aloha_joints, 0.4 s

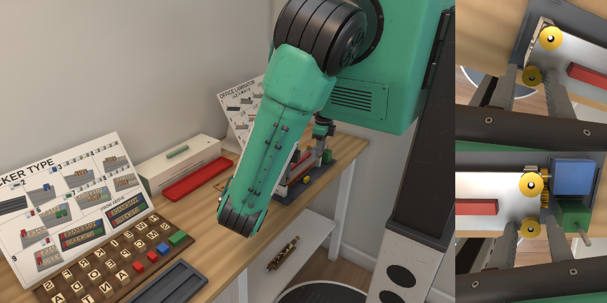R joints -11 49 -33 126 31 -86 37, 292 -285 88, 0 -1 -100, 19 -98 1, 33. L joints 16 12 -70 110 20 -103 85, 292 -34 91, -1 0 -100, 20 -98 0, 33. Torso joints 852. Base. Camera -172 723 694, 61 -63 -49, -74 -67 -5
[0.274, 0.212, -1.219, 1.919, 0.345, -1.802, 1.486, 0.30, -0.196, 0.862, -0.579, 2.205, 0.537, -1.493, 0.640, 0.30, 0.852, 0.000, 0.000, 0.000]

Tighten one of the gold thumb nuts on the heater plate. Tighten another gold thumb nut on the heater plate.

[0.353, 0.235, -1.299, 1.920, 0.414, -1.768, 1.286, 0.17, -0.243, 0.801, -0.502, 2.202, 0.513, -1.531, 0.857, 0.17, 0.851, 0.000, 0.000, 0.000]
